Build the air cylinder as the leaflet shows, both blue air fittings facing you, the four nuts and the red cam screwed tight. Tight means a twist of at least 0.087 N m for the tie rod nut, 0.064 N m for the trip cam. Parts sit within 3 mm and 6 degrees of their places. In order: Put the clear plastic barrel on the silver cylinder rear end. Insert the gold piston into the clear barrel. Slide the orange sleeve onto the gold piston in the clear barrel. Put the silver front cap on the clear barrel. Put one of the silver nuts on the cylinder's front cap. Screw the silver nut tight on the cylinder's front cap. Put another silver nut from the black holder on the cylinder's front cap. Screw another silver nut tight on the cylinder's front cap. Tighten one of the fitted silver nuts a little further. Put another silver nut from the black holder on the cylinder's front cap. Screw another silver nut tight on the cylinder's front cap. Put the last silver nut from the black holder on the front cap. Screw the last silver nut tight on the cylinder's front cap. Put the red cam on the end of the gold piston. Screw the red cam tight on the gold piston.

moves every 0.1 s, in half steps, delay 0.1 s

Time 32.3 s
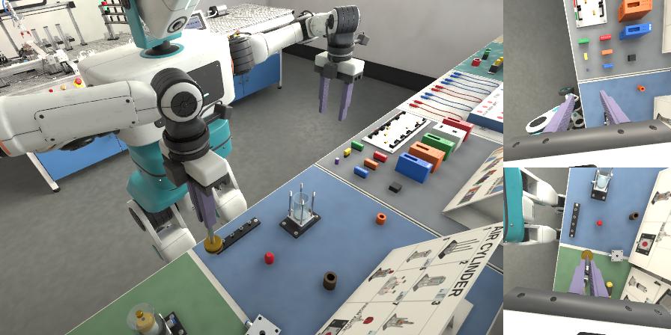C540 R470612341500600500569500428011e403537309 L553616444500600500564500423062e540571513

R596498579500502497500e609484543
R596500579500504497500e605488552
R595500578e600494558
R596500579500502497500e596500566
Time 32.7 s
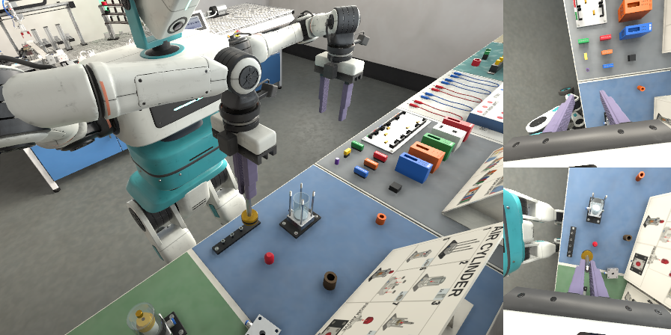C540 R490611358500600500567501426011e427533319 L553616444500600500564500423062e540571513

R599502579500504497500
R598500578
R591498573500502497500
R573510557500502497500
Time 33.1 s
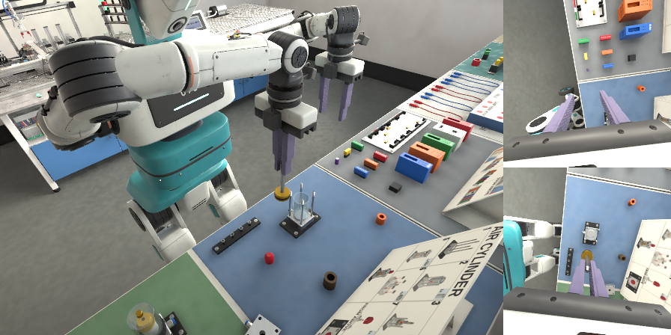C540 R510612376499600500566501425011e449535335 L553616444500600500564500423062e540571513

R550528534
R530540515
R514538502
R503526498
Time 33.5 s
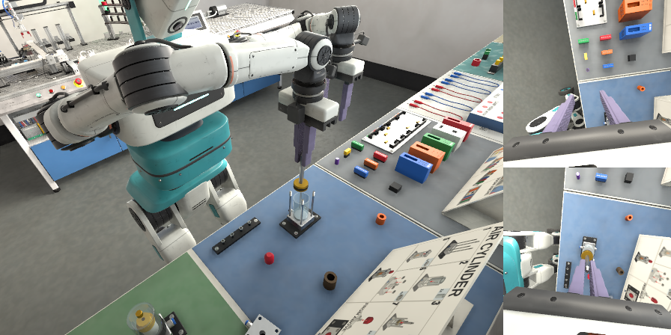C540 R522617385500600501565500424011e459540346 L553616444500600500564500423062e540571513

R500510497
R500502497
hold
hold
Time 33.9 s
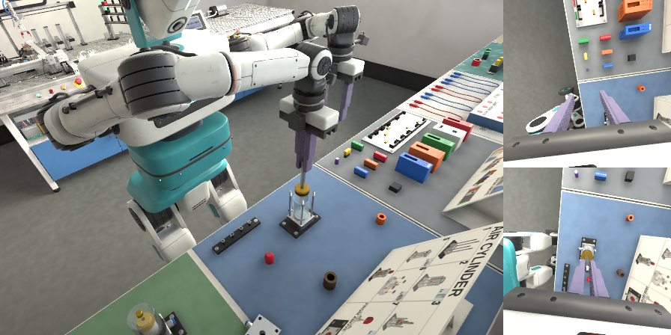C540 R522620385501600501565500424011e459542345 L553616444500600500564500423062e540571513

hold
R499502498
R499506498
R499508498
R499508498
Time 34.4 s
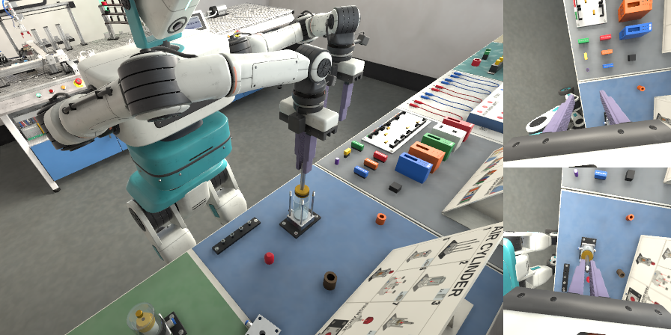C540 R522621384501600501565500424011e459542345 L553616444500600500564500423062e540571513

R500508497
R500508497
R500508497
R499506498
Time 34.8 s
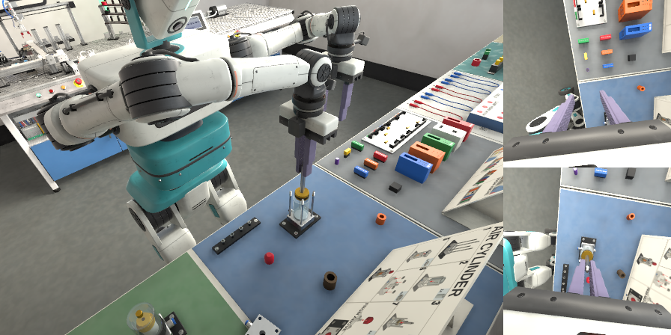C540 R522624384501600501565500424011e459543344 L553616444500600500564500423062e540571513

R499504498
R499504498
R500504497
R502504499
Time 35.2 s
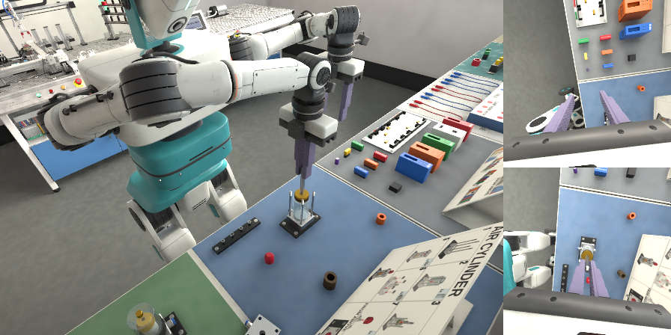C540 R522625383501600501565500424011e459544344 L553616444500600500564500423062e540571513

hold
hold
R500502500
R497502500
R499504498
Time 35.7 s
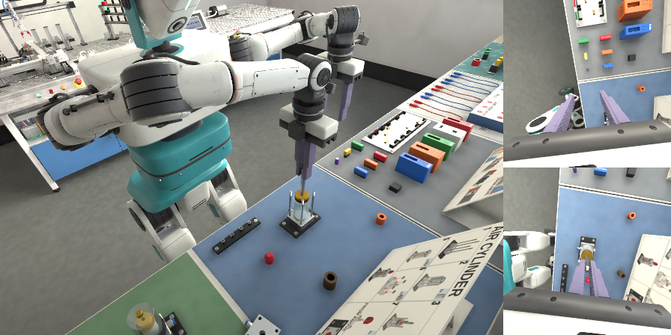C540 R522625383501600500565500424011e460544344 L553616444500600500564500423062e540571513

R500504497
R502506499
R501506502
R500508503
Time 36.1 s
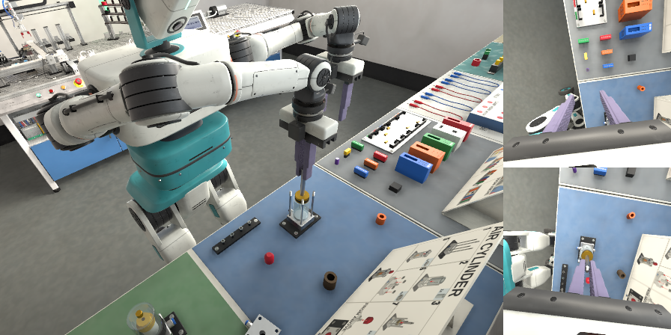C540 R522625383501600500565500424011e460544344 L553616444500600500564500423062e540571513

R500510500
R499514498
R497516500
R500500500
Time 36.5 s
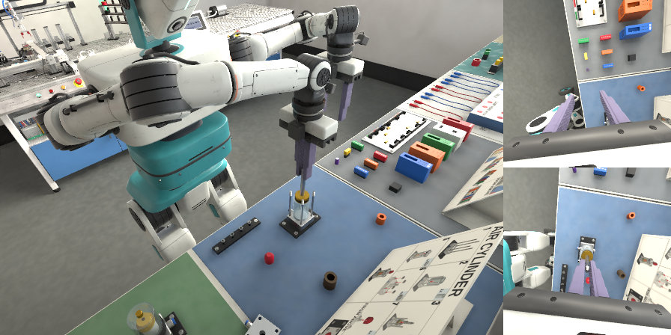C540 R522625383501600500565499424011e460544344 L553616444500600500564500423062e540571513

R500498500501500502500
hold
hold
R500500500
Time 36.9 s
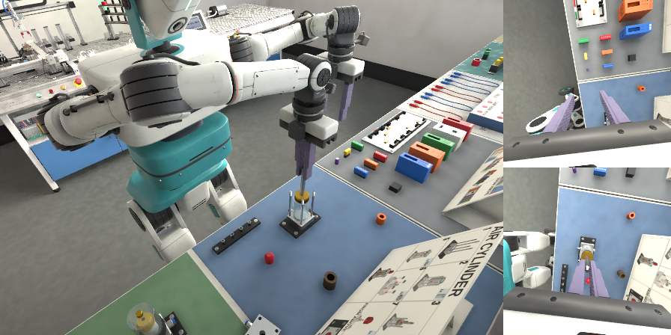C540 R522625383501600501565500424011e459544344 L553616444500600500564500423062e540571513

hold
hold
R500496500
R500494500
R500494500
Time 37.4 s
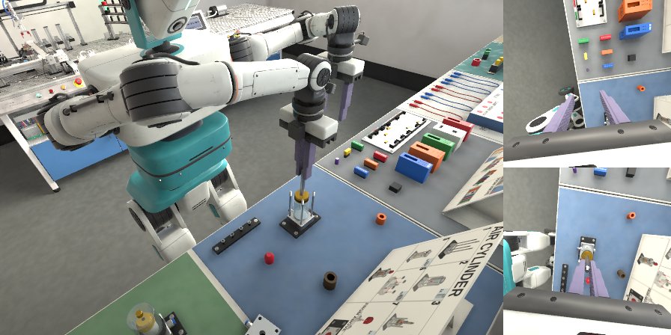C540 R522625383501600501565500424011e459544344 L553616444500600500564500423062e540571513

hold
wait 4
R500500503
R500502503
R500502503
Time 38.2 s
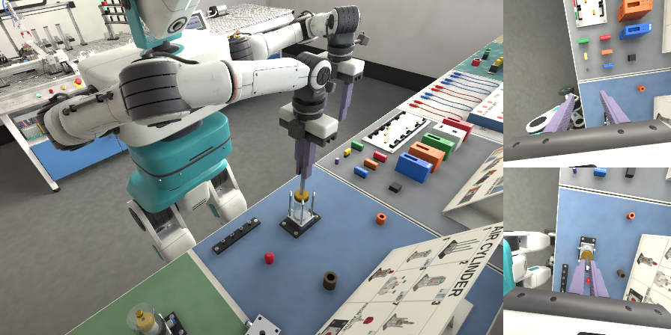C540 R522625383501600501565500424011e459544344 L553616444500600500564500423062e540571513

hold
R498502501
hold
hold
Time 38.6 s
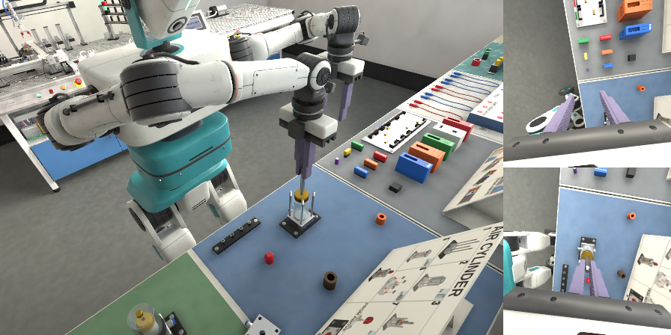C540 R522625384501600501565500424011e460544344 L553616444500600500564500423062e540571513

R502500499
R500502500
R498502501
R497500500
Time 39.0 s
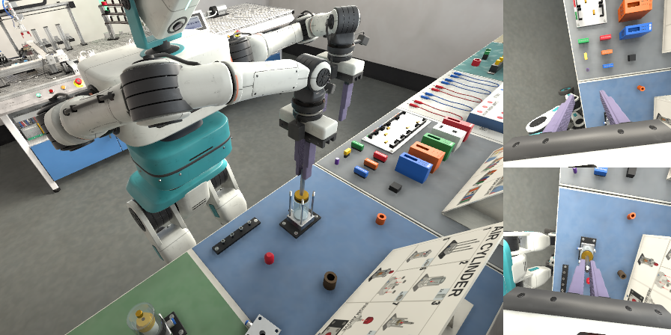C540 R522626384501600501565500424011e460544344 L553616444500600500564500423062e540571513

R498500497
R500502497
R500506500
R501506502
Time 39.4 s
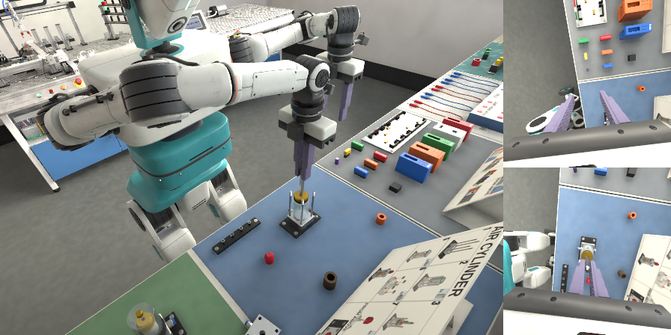C540 R521626383501600501565500424011e459544343 L553616444500600500564500423062e540571513

R501506502
hold
hold
R500502500
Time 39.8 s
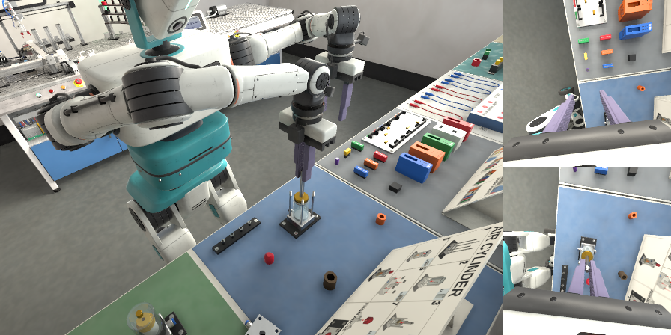C540 R522627384501600501565500424011e460545344 L553616444500600500564500423062e540571513

R498510501
R498522501
R500536500
R500548500
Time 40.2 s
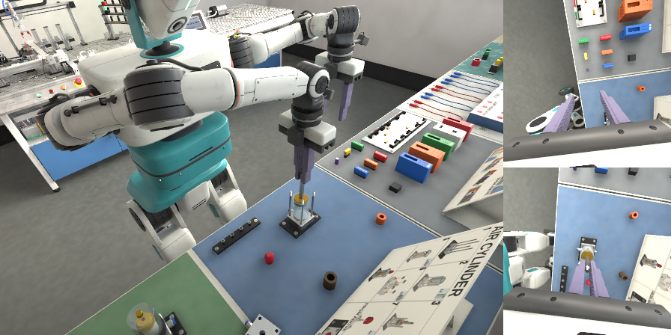C540 R522629384501600501565500424011e460546343 L553616444500600500564500423062e540571513

R500548500
R500538503
R500526500
R500516500
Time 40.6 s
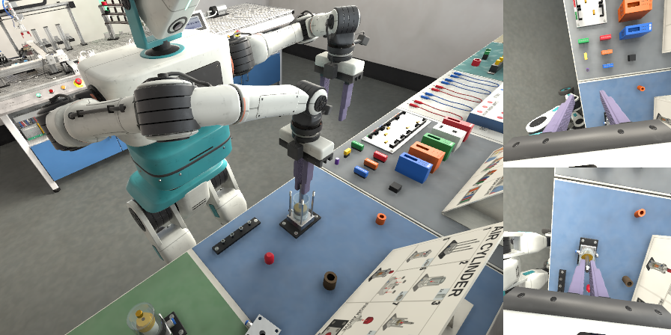C540 R522640384501600501565500424011e462551343 L553616444500600500564500423062e540571513

R500508500
R499502498
hold
hold
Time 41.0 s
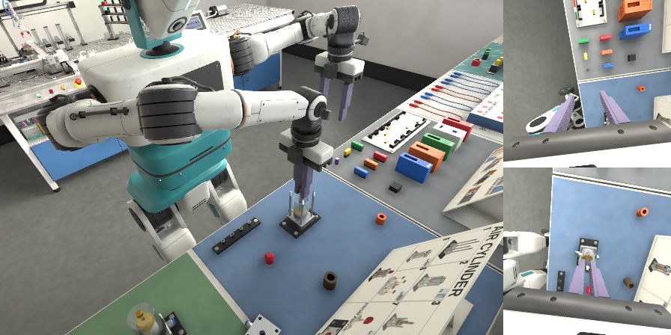C540 R522643384501600501565500424011e462552343 L553616444500600500564500423062e540571513

hold
R500500500500500500515 L500500500500500500484
hold
hold
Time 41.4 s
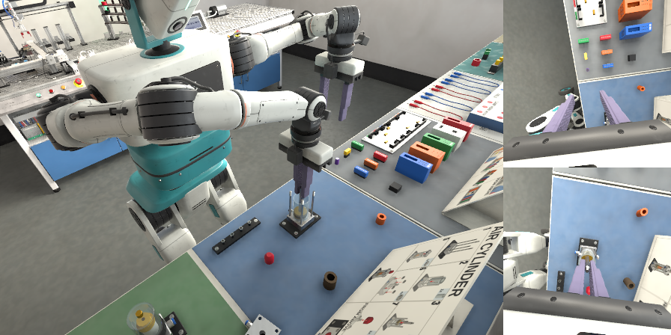C540 R522643384501600501565500424011e462552343 L553616444500600500564500423062e540571513

hold
hold
hold
hold
R500488500 L504500486
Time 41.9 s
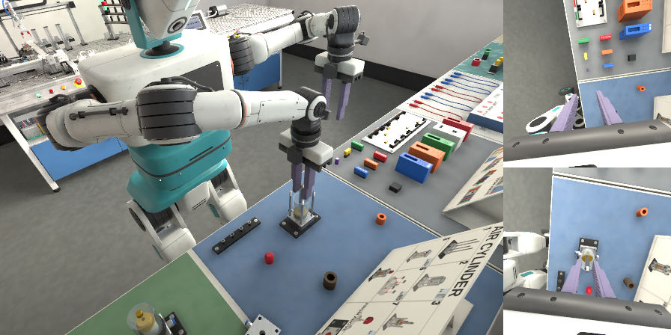C540 R522643384501600501565500424026e462552343 L553616444500600500564500423046e540571513

R499472498 L511502468
R496454495 L523502443
R492440493 L536500417
R471448480 L547500399
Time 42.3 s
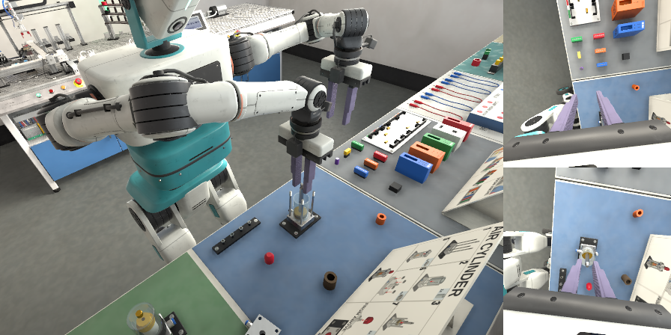C540 R521635383501600501565500424026e461549342 L557616435500600500564500423046e545570507

R444470462 L552498389
R421484446e436464436 L553498386e539480395
R403486439 L552500389e529480395
R396484434 L552510392
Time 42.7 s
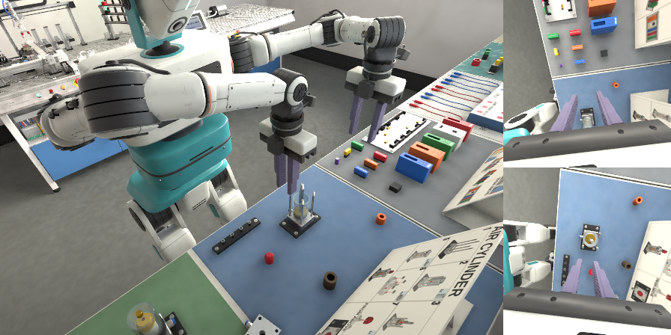C540 R508628374502600501565499424026e451542333 L568616411499600501564501423046e556566484

R398482430 L552526392
R399486427 L549554404
R397490429 L541582426
R398488430e383498453 L527604450
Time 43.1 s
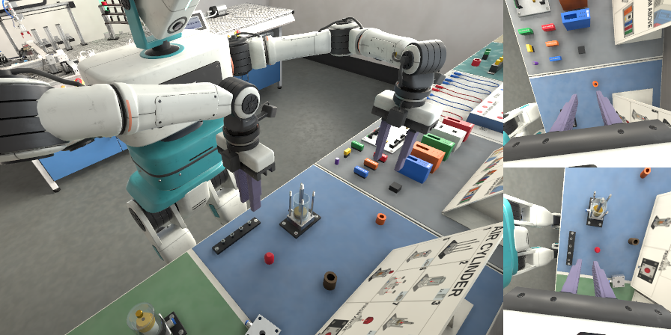C540 R485625359502600501565499424026e429537317 L578625389499600501564501423046e559566461

R401484431e382502464 L512618467
R401484431e375512472 L503620485
R395484430e366524479 L499616496
R394484431e362534490 L497590500
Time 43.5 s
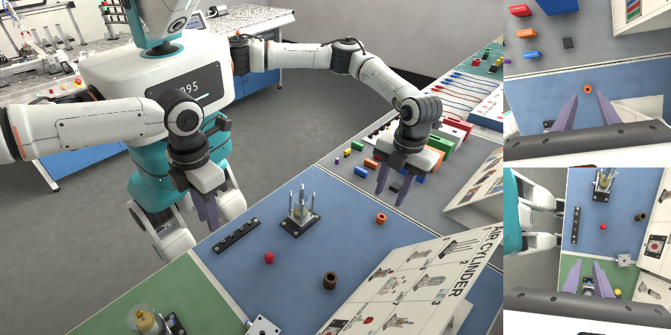C540 R463621343502600501565499424026e401538308 L580650383499600501564501423046e559575453

R398482430e366542502 L499558498
R405484435e379550512 L500530497
R409488444e395554520 L500512500
R428494455 L500502500
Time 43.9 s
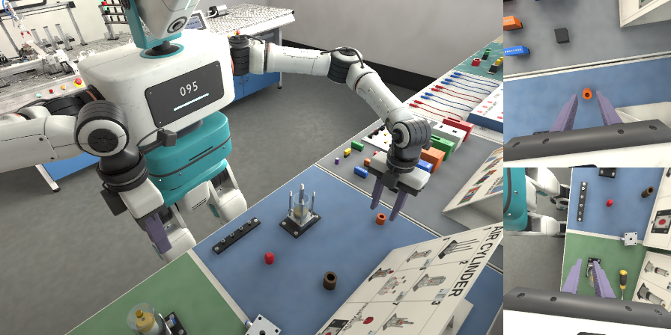C540 R442618329503600501565499424026e371548308 L580662382500600500564500423046e558582452

R451496467
R474498480
hold
R499500496
